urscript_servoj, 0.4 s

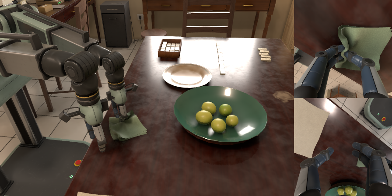R joints 17 95 135 0 -94 -143, 581 -328 128, 1 0 -100, -59 81 0, 46, tips 0 -33 145, 12 31 147, -12 31 147. L joints -27 84 170 0 -84 155, 573 -95 21, 0 0 -100, 62 -78 0, 0, tips 0 9 145, 12 -3 146, -12 -1 147. Torso joints 579. Camera 837 -791 629, -17 80 -58, 98 18 -5
servoj([0.2885, 1.6496, 0.135, -0.0004, -1.6441, -2.4943]) # right
rq_move(161) # right
set_thumb([0.000, -0.033, 0.145]) # right
set_index([0.012, 0.031, 0.147]) # right
set_middle([-0.012, 0.031, 0.147]) # right
servoj([-0.4673, 1.4632, 0.170, 0.0032, -1.4633, 2.7065]) # left
rq_move(255) # left
set_thumb([0.000, 0.009, 0.145]) # left
set_index([0.012, -0.003, 0.146]) # left
set_middle([-0.012, -0.001, 0.147]) # left
set_torso([0.579])

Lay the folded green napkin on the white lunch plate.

set_thumb([0.000, -0.032, 0.145]) # right
set_index([0.012, 0.031, 0.146]) # right
set_middle([-0.012, 0.032, 0.147]) # right
servoj([-0.3598, 1.6111, 0.177, 0.0009, -1.5687, 2.6766]) # left
set_thumb([0.000, -0.017, 0.130]) # left
set_index([0.012, 0.017, 0.135]) # left
set_middle([-0.012, 0.020, 0.134]) # left
